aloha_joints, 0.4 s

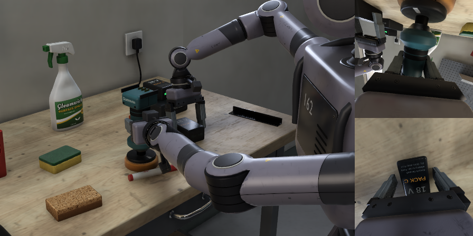R joints -35 108 13 92 -63 72 -122, 365 -481 31, -12 18 -98, 82 58 1, 94. L joints 74 -17 -94 53 -142 3 -140, 496 -313 119, 34 -92 -18, 94 34 1, 52. Torso joints 355. Camera 430 874 616, -2 -93 -38, -100 2 0
[1.300, -0.305, -1.632, 0.921, -2.484, 0.050, -2.452, 0.55, -0.615, 1.889, 0.229, 1.614, -1.101, 1.265, -2.137, 1.00, 0.355]

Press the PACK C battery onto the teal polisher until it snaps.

[1.300, -0.308, -1.634, 0.918, -2.484, 0.050, -2.452, 0.44, -0.631, 1.890, 0.232, 1.612, -1.100, 1.249, -2.140, 1.00, 0.355]
